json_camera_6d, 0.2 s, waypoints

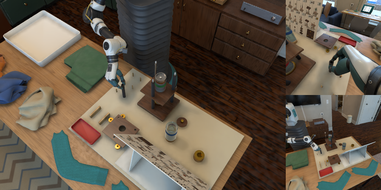R -115 -50 1347, 46 68 57, -48 73 -48, 4, tips 15 31 124, 17 58 125, 7 44 65, -10 41 58, -21 40 53. Base. Camera 1199, -3 -56 -83
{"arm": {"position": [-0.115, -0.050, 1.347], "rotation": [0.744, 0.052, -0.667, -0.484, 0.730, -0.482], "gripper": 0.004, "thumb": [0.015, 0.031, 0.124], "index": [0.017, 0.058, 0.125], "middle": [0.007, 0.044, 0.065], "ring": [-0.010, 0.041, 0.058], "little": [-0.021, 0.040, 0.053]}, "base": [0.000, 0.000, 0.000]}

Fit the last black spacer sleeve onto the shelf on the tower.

{"arm": {"position": [-0.113, -0.070, 1.318], "rotation": [0.752, 0.043, -0.658, -0.464, 0.743, -0.482], "gripper": 0.000, "thumb": [0.016, 0.048, 0.119], "index": [0.019, 0.041, 0.119], "middle": [0.007, 0.044, 0.064], "ring": [-0.010, 0.042, 0.056], "little": [-0.021, 0.041, 0.052]}, "base": [0.000, 0.000, 0.000]}
